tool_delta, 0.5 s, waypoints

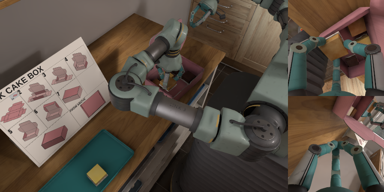R 257 673 989, -60 58 -55, -43 -81 -39, 0, tips 0 -3 146, 2 7 147, -8 4 146. L 105 709 647, 0 100 -1, -70 0 72, 48, tips 0 27 146, 30 -15 147, -31 -16 147. Base. Camera 1686, 1 78 62, 100 -1 0

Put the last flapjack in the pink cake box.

R501501501500500500533t500523484i472479473m529484475 L453502544500499498485t500498499i490502498m510502497 B500500500
